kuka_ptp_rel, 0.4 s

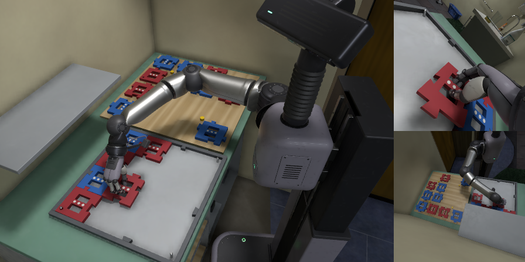R joints 91 29 78 78 -60 -52 -36, 520 19 851, -13 2 -99, 25 97 -2, 12, tips 12 25 104, 20 50 105, 5 50 105, -9 35 51. Torso joints 705. Base. Camera 236 582 1655, 6 -72 -69, -100 -9 0

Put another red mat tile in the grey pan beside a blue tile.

PTP_REL {A1 0.35, A2 0.52, A3 -0.51, A4 0.94, A5 -0.54, A6 1.02, A7 1.53}
GRIP(0.0)
SET_thumb({thumb_x -0.9, thumb_y -2.3, thumb_z 0.2})
SET_index({index_x 0.5, index_y 1.2, index_z 1.0})
SET_middle({middle_x 0.3, middle_y 1.0, middle_z 0.9})
SET_ring({ring_x 0.0, ring_y 1.0, ring_z -2.6})
